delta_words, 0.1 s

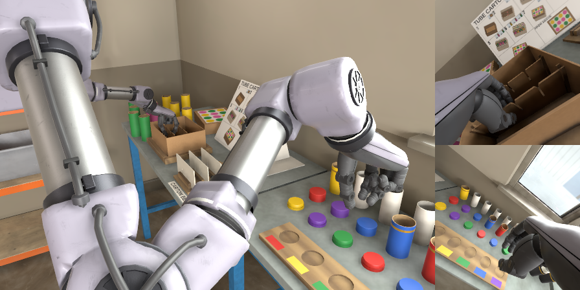R 219 301 454, 0 100 1, 89 -1 45, 21, tips 15 29 124, 22 65 125, 5 65 125, -11 40 66, -27 37 60. L -230 521 1345, 6 100 6, -88 8 -47, 18, tips 15 -30 124, 22 -64 126, 5 -63 125, -11 -40 62, -27 -39 55. Base. Camera 1374, -2 40 92, 100 4 0

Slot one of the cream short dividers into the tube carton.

R close 1t500500500i500500499m500500500r500500500l500501499 L up 1 open 1t501500500i500500500m500499499r500500503l500501503 B500500500
